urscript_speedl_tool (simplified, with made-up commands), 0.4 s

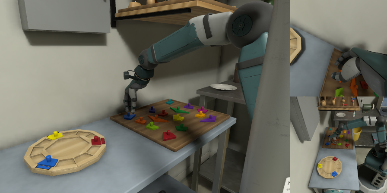R -58 278 756, -4 98 -17, -46 14 88, 24, tips 15 28 125, 23 66 125, 6 66 125. Base. Camera 367, 0 28 96, 100 -1 0

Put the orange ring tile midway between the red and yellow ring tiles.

speedl(in_tool([-0.110, 0.048, -0.004, -0.01, 0.06, 0.25]), a=5)
rq_move(192)
set_thumb([0.000, 0.000, 0.000])
set_index([0.000, 0.000, 0.000])
set_middle([0.000, 0.000, 0.000])
set_base([0.000, 0.000, 0.000])
